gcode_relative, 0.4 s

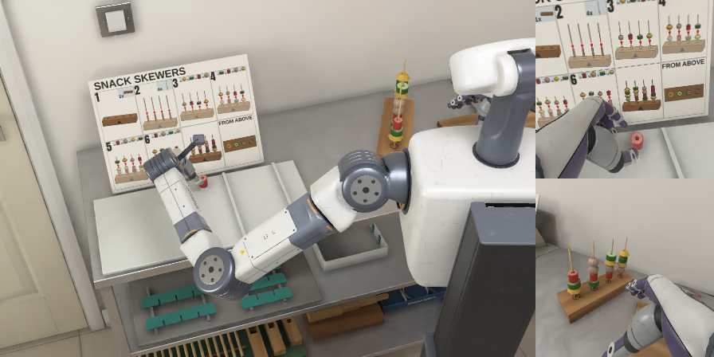R 536 -93 153, -3 48 -88, 94 32 14, 96, tips 15 -12 123, 21 106 124, 4 106 125, -13 107 122, -28 104 102. L 420 607 59, 26 -44 -86, -86 -50 0, 22, tips 15 -21 125, 15 -72 125, 6 -43 74, -10 -40 66, -21 -39 59. Base. Camera -840 372 1261, 72 3 -69, 2 -100 -1

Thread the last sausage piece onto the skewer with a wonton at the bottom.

T2 G91 G1 X4.2 Y-6.6 Z-15.0
